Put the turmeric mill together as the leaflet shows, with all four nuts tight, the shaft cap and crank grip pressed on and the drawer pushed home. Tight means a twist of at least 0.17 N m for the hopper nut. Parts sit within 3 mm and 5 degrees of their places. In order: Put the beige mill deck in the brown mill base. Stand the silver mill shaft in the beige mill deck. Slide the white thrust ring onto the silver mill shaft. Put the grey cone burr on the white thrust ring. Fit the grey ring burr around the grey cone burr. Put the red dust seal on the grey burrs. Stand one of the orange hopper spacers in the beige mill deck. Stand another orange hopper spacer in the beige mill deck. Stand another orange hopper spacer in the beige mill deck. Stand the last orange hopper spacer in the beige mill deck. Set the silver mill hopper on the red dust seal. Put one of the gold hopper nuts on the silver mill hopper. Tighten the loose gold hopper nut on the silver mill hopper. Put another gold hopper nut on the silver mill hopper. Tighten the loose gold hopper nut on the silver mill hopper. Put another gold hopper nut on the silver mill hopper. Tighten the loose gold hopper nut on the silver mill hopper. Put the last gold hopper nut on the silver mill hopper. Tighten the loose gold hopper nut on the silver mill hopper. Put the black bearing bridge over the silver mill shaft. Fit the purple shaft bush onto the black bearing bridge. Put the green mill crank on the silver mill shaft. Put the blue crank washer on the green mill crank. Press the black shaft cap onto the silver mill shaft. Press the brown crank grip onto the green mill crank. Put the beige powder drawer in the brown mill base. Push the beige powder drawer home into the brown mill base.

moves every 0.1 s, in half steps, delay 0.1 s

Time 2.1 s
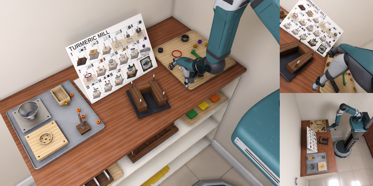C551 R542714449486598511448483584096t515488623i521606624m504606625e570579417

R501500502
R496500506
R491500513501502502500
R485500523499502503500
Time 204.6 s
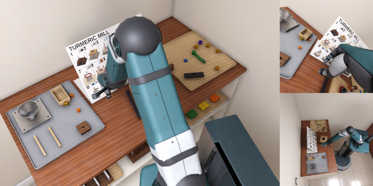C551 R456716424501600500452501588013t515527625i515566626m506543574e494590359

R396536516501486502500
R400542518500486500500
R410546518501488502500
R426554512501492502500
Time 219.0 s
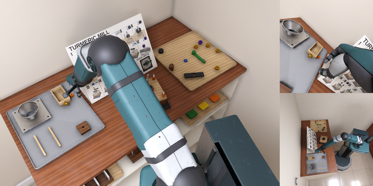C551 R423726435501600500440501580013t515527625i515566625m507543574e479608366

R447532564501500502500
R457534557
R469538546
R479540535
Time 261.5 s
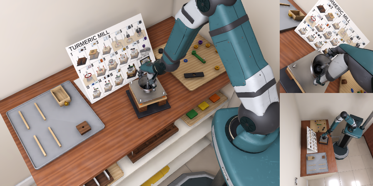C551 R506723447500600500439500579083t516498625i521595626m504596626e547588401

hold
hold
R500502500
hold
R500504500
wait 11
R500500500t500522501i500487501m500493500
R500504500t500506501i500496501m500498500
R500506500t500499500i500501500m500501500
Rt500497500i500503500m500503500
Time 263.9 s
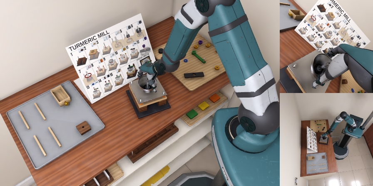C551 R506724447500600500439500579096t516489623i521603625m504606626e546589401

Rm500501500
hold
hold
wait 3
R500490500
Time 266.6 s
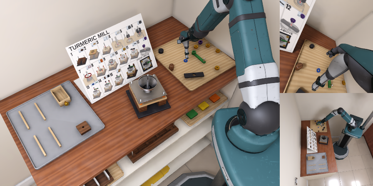C551 R556724507500600499485501599096t515488623i521605624m504607626e573604425

R562518581502512499500
R561518579502512499500
R560518575502510499500
R550526569502508499500
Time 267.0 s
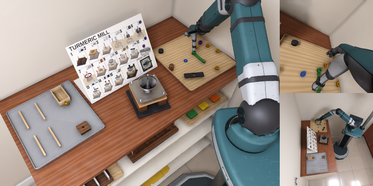C551 R569727524500600499494501600096t515488623i521605624m504607626e579616433

R539536561502506499500
R526542548503504501500
R517542539503504501500
R512536528
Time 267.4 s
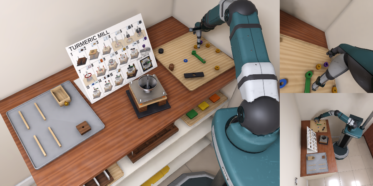C551 R576735536500600500499500600096t515488623i521605624m504607626e582631438

R509530522
R505520515
R504512509
hold
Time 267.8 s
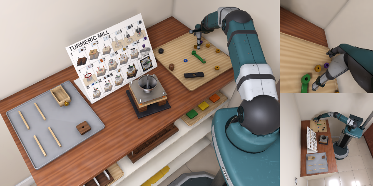C551 R578741541500600500499500600096t515488623i521605624m504607626e582639439

R501500502500500500500
hold
hold
hold
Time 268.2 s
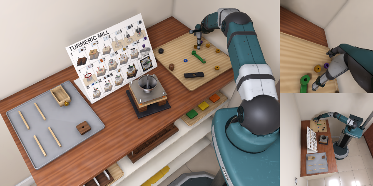C551 R578741541500600500499500600096t515488623i521605624m504607626e582639439

Ri499500500m500493500
Ri497500500m500469495
Ri495500499m501446475
Ri495500499m502447458
Rm502467456
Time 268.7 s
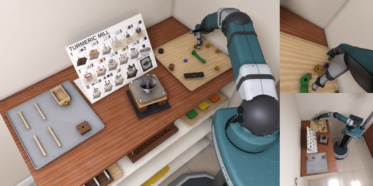C551 R578741541500600500499500600081t515488623i518604624m504564613e582639439

hold
hold
Rm500500495
R500502500t500505501i500496500
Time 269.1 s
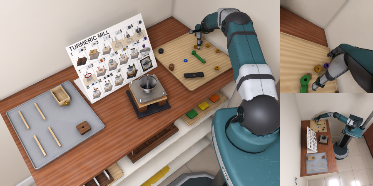C551 R578741541500600500499500600069t515488623i515601625m506543576e582639439

R500504500t500511501i500496500
R500508500503500501500t500516501i500491500
R500510500t500513501i500495499
R501512497t500512500
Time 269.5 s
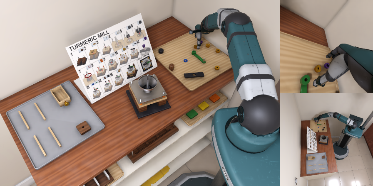C551 R578742541500600501500499600053t515500624i515592627m506544574e582640439

R502510499502500499500t500512500i500494499
R500510500t500511500i500491500
R500510500t500511500i500490500
R500510500t500509500i500489500
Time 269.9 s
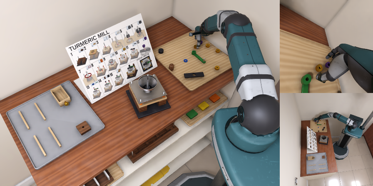C551 R578745541500600502499498600035t515514625i516584626m506544574e582642439

R500510500t500507500i500489500
R500510500t500501499i500496499
R500510500t501511498i501488498m500500498
R500510500t500502499i500495499m500499500
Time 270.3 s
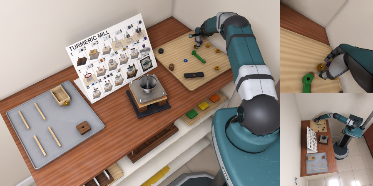C551 R578747541500600502499498600023t515521624i516574625m506544574e582644440

R499510498t501511498i501486498m500500498
R499510498t500500501i500499500m500500501
R500510500t499496501i499504501
R501510502m500500502
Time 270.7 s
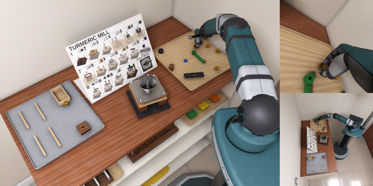C551 R578749541500600502499498600011t516528623i516564624m506544573e582646440

R500506500
R500504500
hold
R499502498
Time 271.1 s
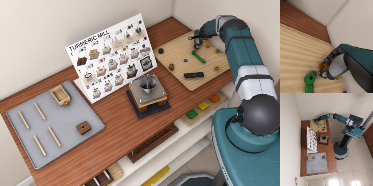C551 R578751541500600502499498600020t515522624i515571625m506543574e582647440

hold
R500502500
hold
R500502500
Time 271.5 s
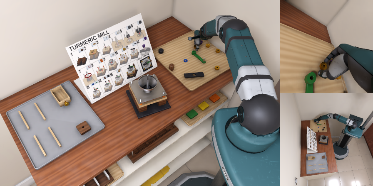C551 R578751541500600502499498600020t515522624i515571625m506543574e582647440

R500502500
R500502500
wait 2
R502502499498500501500
R503502501t501501500
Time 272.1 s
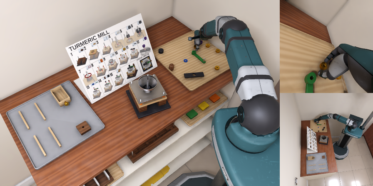C551 R578751541500600502499498600020t515522624i515571625m506543574e582648440

R503502501498500501500
hold
R502502499500500500500
Rt500505500i500495500
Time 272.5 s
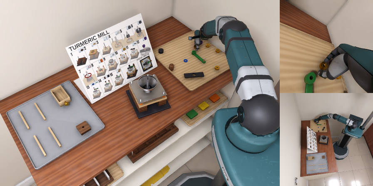C551 R578751541500600501500499600019t516523624i515570625m506543574e583648440

hold
R500502500
R500502500t499504500i500494500
Rt499504500
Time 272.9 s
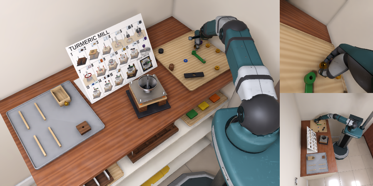C551 R579751541500600501500499600013t516527624i515567626m506543574e583648440

Ri500494500
Rt500500499i500497499
Rt501504499i501493498m500500499
Rt501508498i501490497m500500497
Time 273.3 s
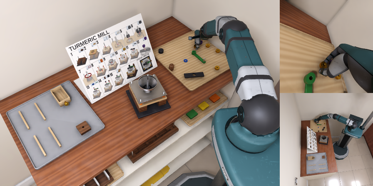C551 R579751541500600501500499600011t515528624i515564626m506544574e583648440

Rt501510498
R500500500m500500497
R500498500m500500497
R500494500i502491498m500500497
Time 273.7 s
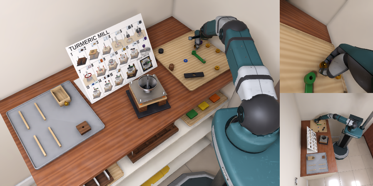C551 R579751541500600501500499600009t515529624i515563625m506544571e583648440

R500488500m500500497
R500482500
R500476500i501491497m500500497
R499472498
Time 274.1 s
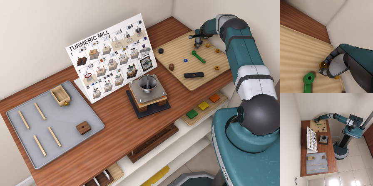C551 R579748541500600501500499600009t515529624i516563626m506544568e583645440

R498472496
R497474495m500500497
R497480495
hold
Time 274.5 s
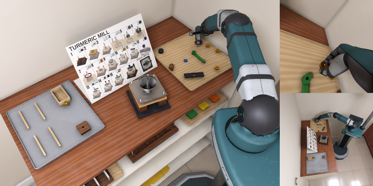C551 R578743540500600501500499600009t515529624i516563625m506544564e582639439

Rm500501498
R500500500
hold
R499498498
R497492495
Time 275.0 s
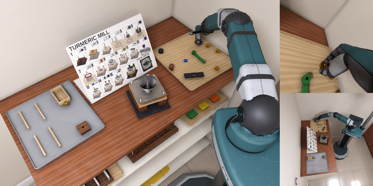C551 R578742540500600501500499600010t515529624i516563625m506545562e582639439

R493486490
R489476483500498500500
R483468475
R477456467500496500500
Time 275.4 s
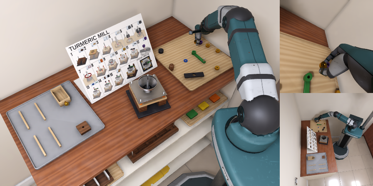C551 R576738537500600501499499600010t515529624i516563625m506545562e581631438

R471450459497494499500
R460450446497492499500
R450456435498490501500
R439468427500490500500
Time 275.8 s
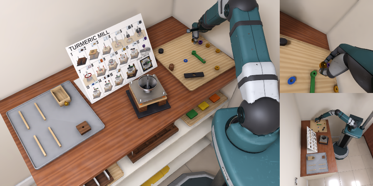C551 R568728526500600501493499600010t515529624i516563625m506545562e578615432

R436478425498488501500
R433484424497486499500
R431486425498486501500
R431486425498486501500
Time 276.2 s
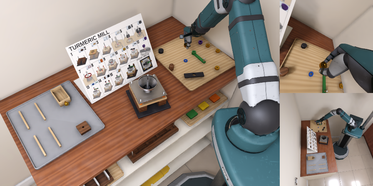C551 R555724510500600501484499599010t515529624i516563625m506545562e572604425

R432486422498486501500
R432484422498484501500
R432484422498484501500
R432484422498484501500
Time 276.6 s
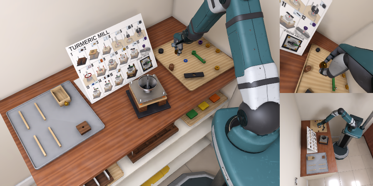C551 R541720493500600500473500596010t515529624i516563625m506545562e565596418

R432486422498482501500
R431490425500482500500
R431494429500482500500
R436502438498484501500
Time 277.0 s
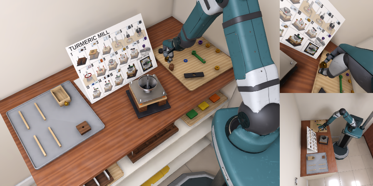C551 R527718478500600501461499592010t515529624i516563625m506545562e559590410

R440510447498484501500
R447514457498486501500
R455516464498488501500
R470522475
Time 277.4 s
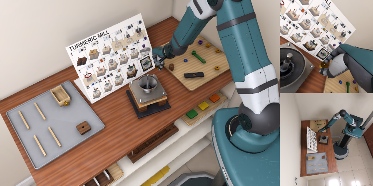C551 R517721468500600500452500588010t515529624i516563625m506545562e554590408

R482526487500496500500
R491522495
R496514497
R499506498t502510497i501492498
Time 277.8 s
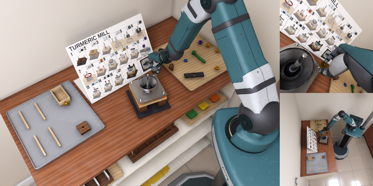C551 R514725466500600500450500587010t515529624i516563625m506545562e551593410

hold
hold
hold
R498500501500500500500
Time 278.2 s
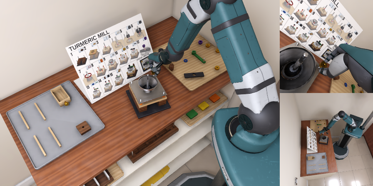C551 R514726466500600500450500587009t516530624i516564626m506545562e551594410

R497502499
R499504498
R500504500
R500504500t500508498
R500504500
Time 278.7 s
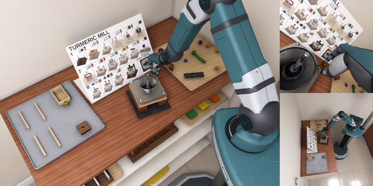C551 R514726466500600500450500587009t516530624i516564626m506545562e551594410

hold
R500502500
R500502500
R500502500
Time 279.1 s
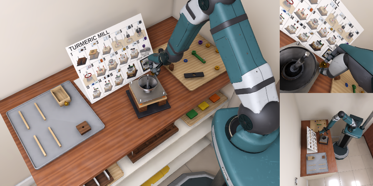C551 R514727466500600500450500587009t516530624i516564626m506545562e550595411

hold
R500502500
hold
R500502500
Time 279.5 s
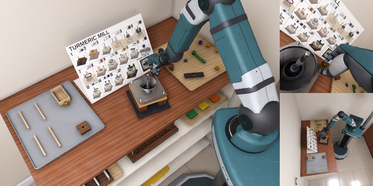C551 R514727466500600500450500587009t516530624i516564626m506545562e550595411

R500502500
R500502500
R499502498
R499502498
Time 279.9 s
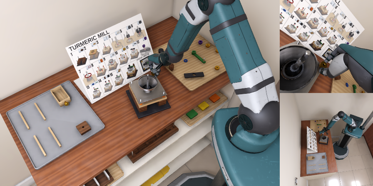C551 R514728466500600500450500587009t516530624i516564626m506545562e550595411

R500504500
hold
R500502500
R499502498
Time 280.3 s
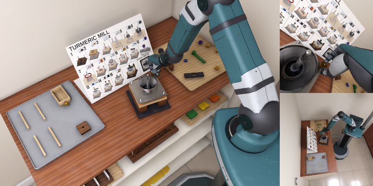C551 R514728466500600500450500587009t516530624i515563626m506545562e550596411

hold
R500504500
R500504500
R500498500
